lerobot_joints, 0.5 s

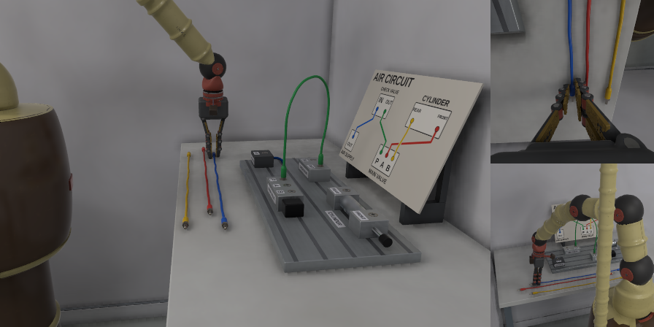R joints -17 17 76 42 11 41 -70, 621 212 802, 2 14 -99, -98 20 0, 12. Torso joints 257. Camera 321 -1012 1138, 30 91 -29, 95 -32 0
{"j1.pos": -16.5, "j2.pos": 17.1, "j3.pos": 76.2, "j4.pos": 42.5, "j5.pos": 11.0, "j6.pos": 40.9, "j7.pos": -70.3, "grip.pos": 9, "t1.pos": 257.4}

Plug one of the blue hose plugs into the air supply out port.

{"j1.pos": -17.1, "j2.pos": 13.6, "j3.pos": 75.4, "j4.pos": 44.6, "j5.pos": 8.1, "j6.pos": 42.8, "j7.pos": -68.4, "grip.pos": 0, "t1.pos": 257.4}
